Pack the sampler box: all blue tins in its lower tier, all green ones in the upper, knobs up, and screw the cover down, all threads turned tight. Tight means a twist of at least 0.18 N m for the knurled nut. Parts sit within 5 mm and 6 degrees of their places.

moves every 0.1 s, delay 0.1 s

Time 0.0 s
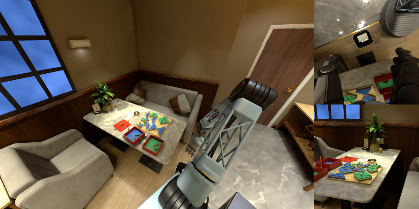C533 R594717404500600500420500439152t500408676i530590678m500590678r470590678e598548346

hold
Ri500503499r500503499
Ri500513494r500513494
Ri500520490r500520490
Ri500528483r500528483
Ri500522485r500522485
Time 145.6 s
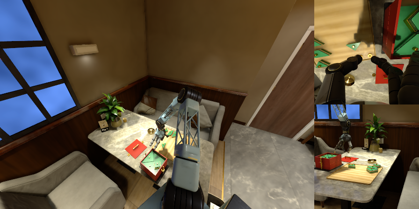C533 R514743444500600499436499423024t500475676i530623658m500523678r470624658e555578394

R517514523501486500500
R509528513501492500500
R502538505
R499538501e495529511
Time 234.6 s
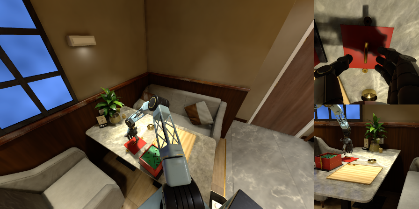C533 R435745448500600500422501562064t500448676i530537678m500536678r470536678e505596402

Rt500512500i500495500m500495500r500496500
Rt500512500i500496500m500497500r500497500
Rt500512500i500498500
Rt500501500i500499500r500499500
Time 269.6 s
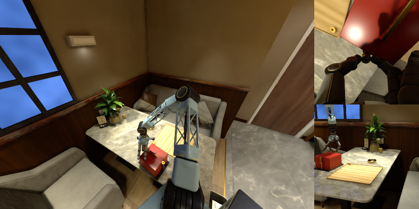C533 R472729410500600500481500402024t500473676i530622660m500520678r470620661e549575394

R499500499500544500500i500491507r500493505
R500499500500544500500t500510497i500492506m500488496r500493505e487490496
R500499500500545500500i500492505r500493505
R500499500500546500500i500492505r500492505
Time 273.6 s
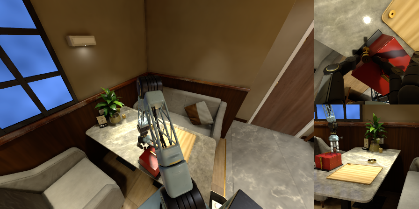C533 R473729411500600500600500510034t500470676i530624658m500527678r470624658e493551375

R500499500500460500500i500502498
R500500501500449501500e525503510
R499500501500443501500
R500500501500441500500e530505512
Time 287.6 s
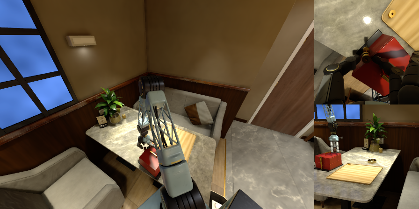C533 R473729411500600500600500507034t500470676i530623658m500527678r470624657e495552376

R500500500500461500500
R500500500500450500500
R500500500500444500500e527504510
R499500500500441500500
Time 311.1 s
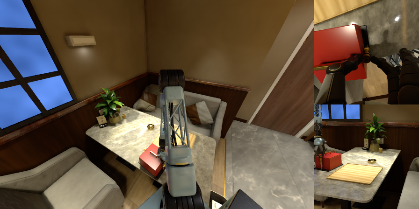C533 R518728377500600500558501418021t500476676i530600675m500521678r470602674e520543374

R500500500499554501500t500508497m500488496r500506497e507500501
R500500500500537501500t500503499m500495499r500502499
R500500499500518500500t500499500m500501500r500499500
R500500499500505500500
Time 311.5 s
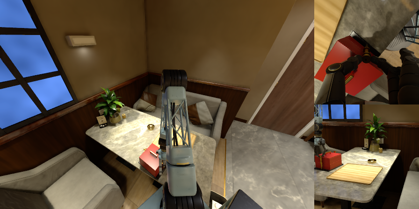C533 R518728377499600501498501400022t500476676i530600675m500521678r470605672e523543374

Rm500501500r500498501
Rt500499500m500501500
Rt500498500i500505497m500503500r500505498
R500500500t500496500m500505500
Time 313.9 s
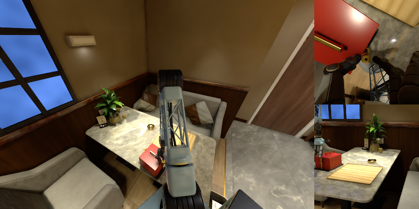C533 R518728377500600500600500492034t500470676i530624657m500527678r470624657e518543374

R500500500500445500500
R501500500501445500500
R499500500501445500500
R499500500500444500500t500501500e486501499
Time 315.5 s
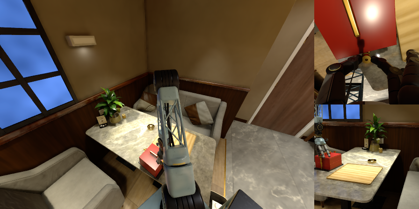C533 R518729378500600500587500548021t500476676i530612667m500520677r470613666e513544373

R501500499500556501500i500492505r500492505
R501500499500556501500i500492505r500492505
R500500499499555500500i500493504r500492505
R500499499499555500500m500487496r500491504
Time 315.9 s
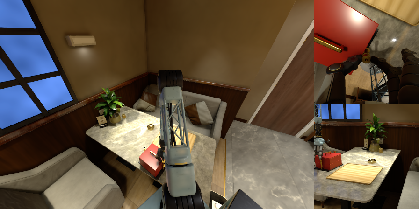C533 R518729377499600500595501469021t500476676i530602673m500520677r470603672e518544374

R500499499500556500500
R500499499500556500500i500498501r500495502
R499500499500556500500e507500501
R499500500500555500500t500510497i500498501m500488496
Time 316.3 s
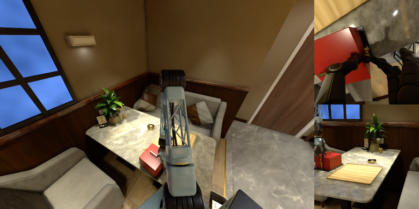C533 R518729377500600500543500410021t500476676i530599675m500520678r470595676e521544374

R500499500500541500500t500505498i500499500m500494498r500501500
R500499499500520501500t500499500i500501500m500499500
Rm500501500
R500500500t500499500
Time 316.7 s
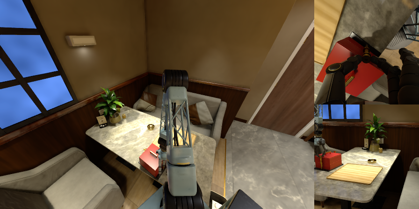C533 R518729377499600500496500400023t500474676i530599675m500521678r470596676e524544374

Rm500501500
R500500500t500499500m500502500
Rt500495500i500503498m500505500r500503498
Ri500511493m500505500r500516491
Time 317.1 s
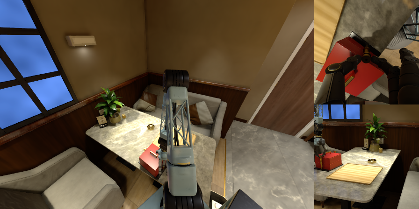C533 R518729377499600500497500400026t500473676i530600675m500523678r470596676e525544375

Ri500513492r500517490
Rt500499500i500514491r500516490
Ri500513491r500514490
Ri500509493r500511492
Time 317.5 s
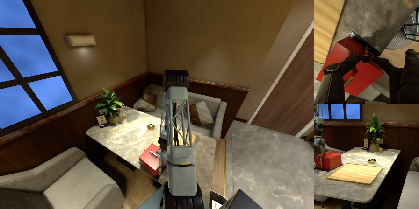C533 R518729377499600500497500400035t500469676i530614666m500527678r470614665e525544375

Rr500508493
Ri500505496r500504496
Ri500505496
R500500500500498500500r500502499
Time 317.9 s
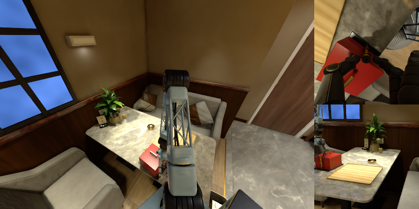C533 R518729377499600500497500400035t500469676i530621660m500527678r470623658e525544375

R500499500500495500500
R500499500500485500500
R500500500500472500500
R500500500500460499500
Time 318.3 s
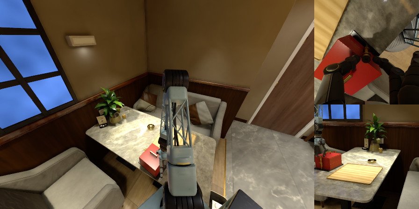C533 R518728377499600500512500401035t500469676i530625657m500527678r470625657e524544374

R500500500500452499500
R500500500500446500500
R500500500500444500500
R501500500501444500500
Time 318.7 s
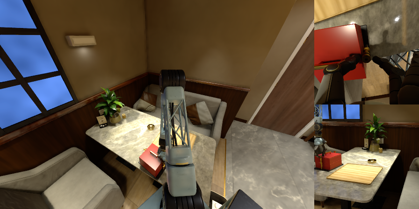C533 R518729377500600500567500426035t500469676i530625657m500527678r470625657e521544374

R500500500501445500500
R500500500500445500500
R500500501500445500500
R499500501500444500500
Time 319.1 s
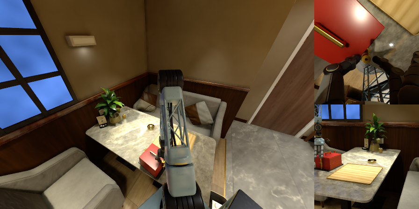C533 R518729378499600500600501508035t500469676i530625657m500527678r470625657e518544374

R499499500500444500500
R500499500500445499500e485500498
R500500500501445499500
R500500500501444500500t500504500m500497500
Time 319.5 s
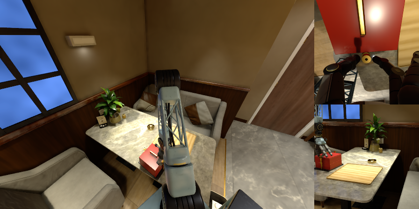C533 R517728378500600500563500578035t500469676i530625657m500527678r470625657e515544373

R499500500500444500500t500506500m500495500
R500500500500456500500t500506500m500495500e487501498
R500500500500481500500t500506500m500495500
R500500500500507500500t500504499i500499501m500495499r500499500
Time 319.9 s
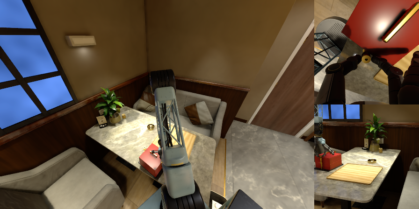C533 R517728378499600500498500600025t500474676i530625657m500523678r470625657e509544373

R501500500500528500500t500506498i500495504m500491497r500496503
R500500500500542500500t500509496i500493506m500487495r500493506
R500500500499551500500i500493506m500488495r500493506
R501500500499555500500t500510496i500492506m500486495r500494504
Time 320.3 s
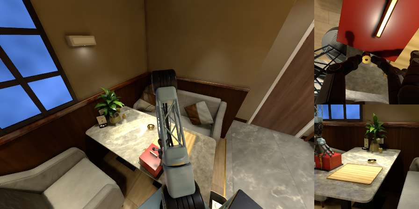C533 R517729378500600500540500592021t500476676i530620661m500521678r470616665e511544373

R501500500500556500500t500510497i500492506r500495504
R500499499500556500500i500492506r500496502
R500499499500556500500i500492505r500499500
R500499499500556500500i500492505m500486495r500499501
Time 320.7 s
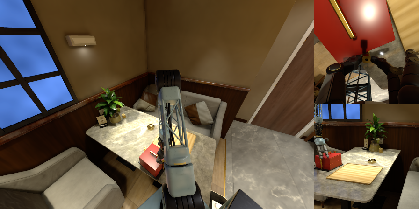C533 R518729378500600500594500534021t500477676i530611668m500521678r470608670e516544374

R500500500500556500500r500494504
R500500499500556501500i500494503r500494504
R500500499500555501500r500498501
R500500499500555500500i500495502r500500499
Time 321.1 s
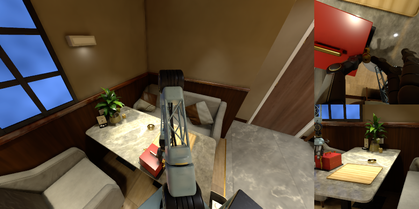C533 R518729377499600500589501454021t500476676i530602673m500521678r470603673e519544374

R500500499500556500500i500495502r500500499e505500501
R500500499500556500500i500495502r500497501
R500500499500557501500i500496502r500494503
R499500499500547501500t500506498i500499500m500492498r500497502
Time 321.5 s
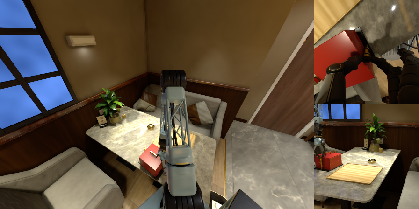C533 R518729377500600500529501404021t500476676i530596675m500520678r470602673e522544374

R500500499500524500500t500501500i500502499m500499500r500502499
R500500499499507500500t500499500m500501500
hold
Rt500500499m500501500
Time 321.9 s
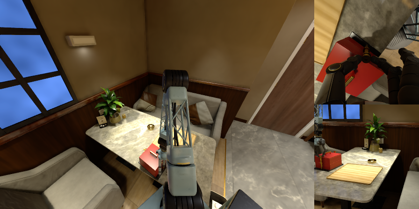C533 R518729377499600500496500400024t500474676i530597675m500522678r470602673e525544375

R500500500t500500499m500501500
Rt500496500m500505500
Rt500495500i500513493r500511493
Ri500520488m500504500r500516489
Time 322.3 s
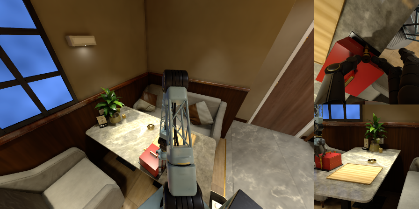C533 R517729377499600500497500400029t500472676i530598675m500524678r470603672e524544375

Rt500499500i500519488r500516489
Ri500514490m500501500r500512491
Ri500509493r500507494
Ri500506495r500504496
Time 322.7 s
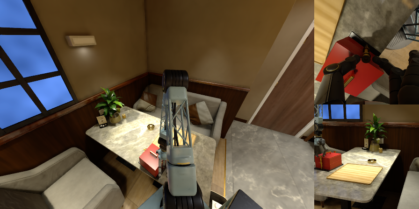C533 R517729377499600500497500400034t500470676i530620661m500527678r470621660e524544375

hold
hold
R500500500500497500500i500501499r500501499
R500500500500492500500
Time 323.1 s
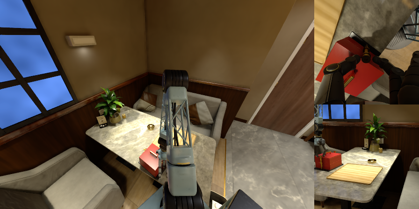C533 R517729377499600500497500400034t500470676i530624658m500527678r470624657e524544375

R500499500501478500500
R501499501501464500500
R501500500500453500500
R500500500500447500500
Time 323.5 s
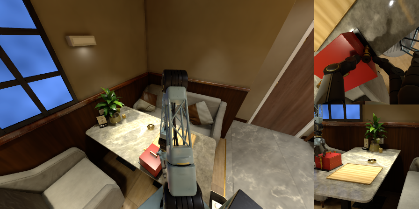C533 R518729377499600501526501404034t500470676i530624657m500527678r470624657e523544374

R500500500500444500500
R500500500500444500500
R500500501500444499500
R500500501501445499500
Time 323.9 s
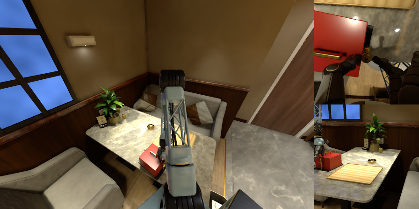C533 R518729377499600500592501460034t500470676i530625657m500527678r470624657e520544374

R500500501501445500500
R501500500500445500500
R500500500500444500500
R499500500500444500500e487500498
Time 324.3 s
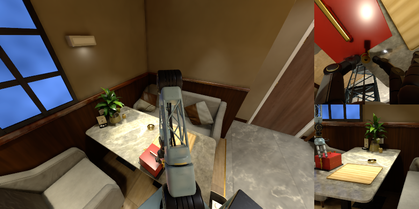C533 R518729378499600500596501530034t500470676i530625657m500527678r470624657e517544374

R499499500500444500500
R500499500500440499500t500502500m500499500
R499499500501438500500t500506500m500495500
R499500500500447500500
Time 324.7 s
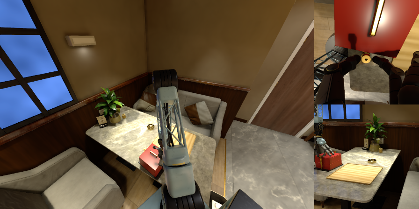C533 R517728378500600500535500594033t500471676i530625657m500527678r470624657e512544373

R501500500500470499500t500506500m500495500
R501500500500496499500t500501500m500499500
R500500500500520500500t500504498i500497502m500495498r500498502
R500500501500537500500t500507497i500493506m500490496r500495504
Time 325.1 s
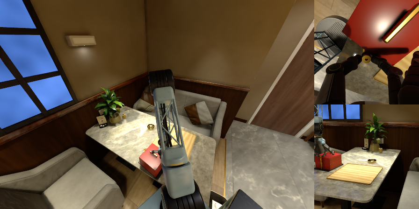C533 R517728378500600500503500600024t500475676i530624657m500522678r470624657e508544373

R501500501500548500500t500509496i500493506m500487495r500493506
R500500500500554500500i500492506m500489496r500492506
R500500500500556501500t500510497i500492506m500488497r500492506
R501500500500556501500i500492506m500488496r500492506
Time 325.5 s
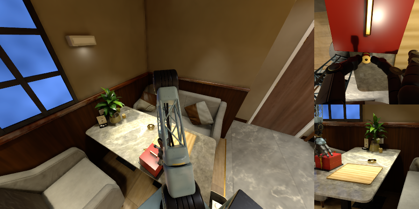C533 R517729378500600500567500574022t500476675i530615664m500521677r470617663e513544373

R500500499500556500500i500492505r500492505
R500500499500556500500t500510497i500492505r500492505
R500500499500556500500i500492505r500492505
R500500499500556501500i500492505r500492504
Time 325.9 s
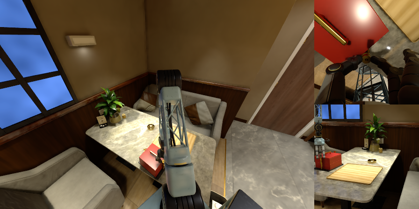C533 R518729378500600500599500512021t500476676i530607670m500521677r470608669e517544374

R500500499500556501500i500493504r500492504
R500500499500555500500i500496502r500493504
R500500499499555500500
R500500500499556500500i500498500r500495503
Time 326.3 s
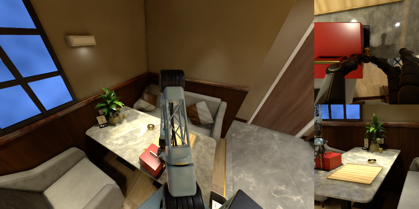C533 R518729377500600500577501436021t500476676i530599675m500520677r470599674e520544374

R500500500500556501500
R499499500500552500500t500507498i500499500m500491497r500498501e509500501
R500499500500533500500t500502499i500501500m500497499r500501499e504500500
R500500500500512500500t500499500m500501500r500502499
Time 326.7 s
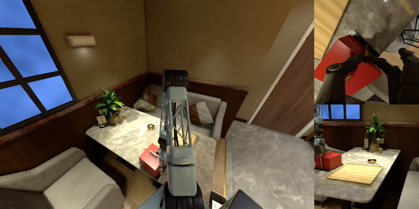C533 R517729377500600500501500400022t500476676i530597675m500521677r470595676e524544375

Ri500501500
Rt500499500
Rt500499500m500501500
Rt500497500m500503500
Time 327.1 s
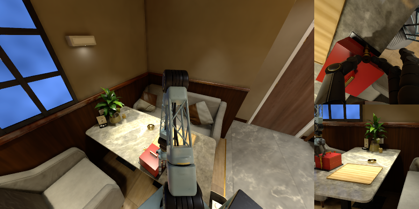C533 R518729377499600500497500400025t500474676i530598675m500522677r470597675e524544375

Rt500496500m500504500
Rt500497500i500502499m500503500r500502499
Ri500513492r500514492
Ri500516490r500517490
Ri500516489m500501501r500516490
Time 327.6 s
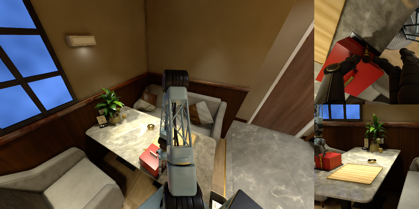C533 R518729377499600500497500400032t500471676i530599674m500526677r470598675e524544375

Ri500514490r500514490
Ri500511492r500511492
Ri500507494r500508494
Rr500504496
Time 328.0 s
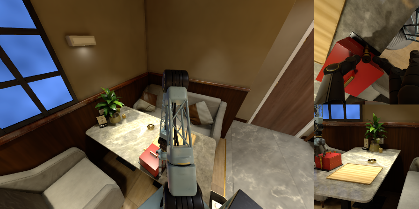C533 R518729377499600500497500400033t500470676i530622660m500527678r470620661e524544375

R499500499500497500500i500502498
R499500499500492500500r500501499
R500500499500479500500r500503497
R501500500500464500500r500503497
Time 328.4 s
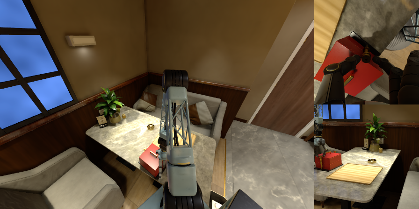C533 R517729377499600500502500400033t500470676i530621660m500527678r470620661e524544375

R501500500500453500500r500505496
R500500501501447500500
R500499500501444500500r500505496
R500499500500444500500
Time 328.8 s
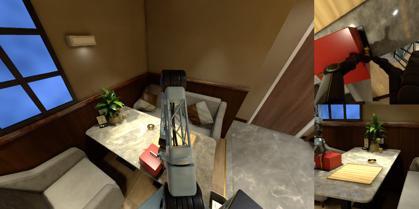C533 R518729377499600500552500414033t500470676i530623659m500527678r470621660e522544374

R500500500500444500500
R500500500500444500500
R500500500500445499500
R500500500501445499500
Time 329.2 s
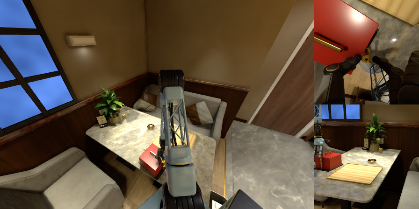C533 R518729377499600500599501490033t500470676i530623659m500527678r470625657e519544374

R500500501500445500500e488500499
R500500501500444500500
R500499501500439500500
R499500500500436500500t500502500i500502498m500497500
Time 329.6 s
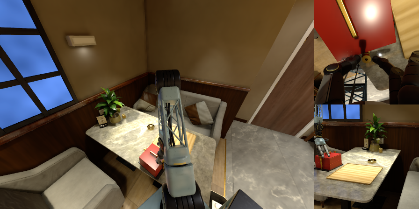C533 R517729378499600500581500559033t500470676i530623659m500527678r470625657e514544374

R500500500500441500500t500505500m500494500
R500500500500448500500t500505500
R500500500500470499500t500505500m500495500
R500500500500496499500t500502499m500496498r500499501
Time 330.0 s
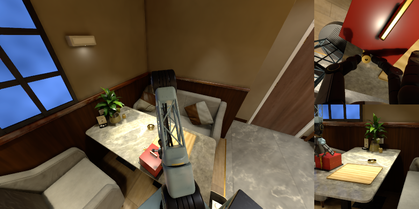C533 R517729378499600500506500600026t500474676i530622659m500523678r470625657e510544373

R500500500500521500500t500505498i500500499m500491497r500496503
R501500500500537500500t500508497i500496503m500486495r500493506
R500500500500548500500t500509497i500493506m500486495r500493506
R500500499500554500500t500510497i500493505m500486495r500492506
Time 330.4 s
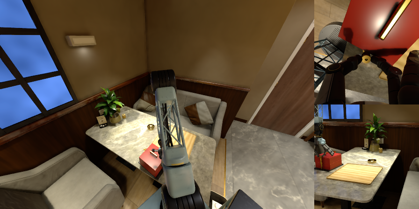C533 R517729378500600500517500599023t500475676i530620661m500521678r470622659e510544373

R500499499500556500500i500495504r500492506
R500499499500556500500t500509497i500496503r500492506
R500500499500556500500i500494504r500492505
R500500499500556501500i500497502r500492505
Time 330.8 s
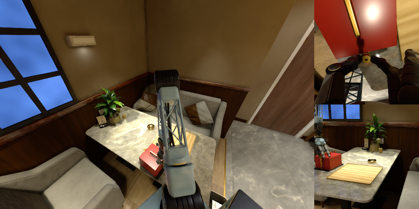C533 R517729378500600500586500550021t500476675i530611668m500520678r470612667e514544374

R500499499500556501500r500493504
R500499499500556500500i500499501r500492504
R500499499500555500500
R499500499500555500500i500499500r500494503
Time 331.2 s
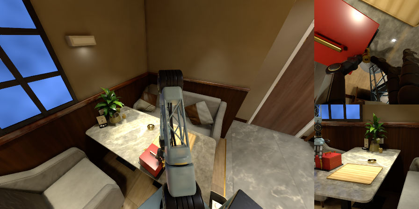C533 R518729377500600500596500471021t500476675i530608670m500520678r470603673e518544374

R500500499500556501500i500501499r500494502
R500500500500556501500
R499499500500556500500e507500500
R499499499499552500500t500507498i500504498m500489496
